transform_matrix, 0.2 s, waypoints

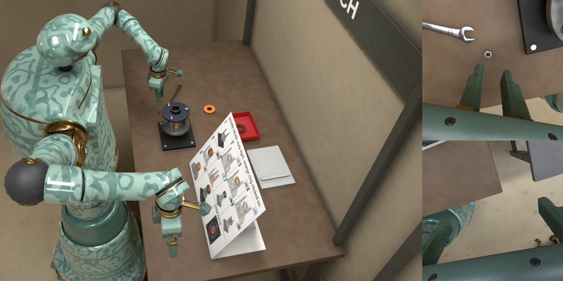R 330 -465 319, 1 0 -100, 0 -100 0, 110. L 320 312 108, 0 0 -100, -39 -92 0, 22. Base. Camera 322 -1011 1290, 12 66 -74, 99 -12 5
right matrix: 1.000 0.002 0.005 0.330 0.002 -1.000 -0.002 -0.465 0.005 0.002 -1.000 0.319; gripper: 0.110
left matrix: 0.922 -0.386 -0.004 0.320 -0.386 -0.922 -0.002 0.312 -0.003 0.004 -1.000 0.108; gripper: 0.022
base: 0.000 0.000 0.000

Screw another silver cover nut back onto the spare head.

right matrix: 1.000 0.001 -0.001 0.330 0.001 -1.000 0.000 -0.465 -0.001 0.000 -1.000 0.319
left matrix: 0.996 0.090 -0.006 0.313 0.089 -0.996 -0.005 0.320 -0.006 0.004 -1.000 0.065; gripper: 0.023
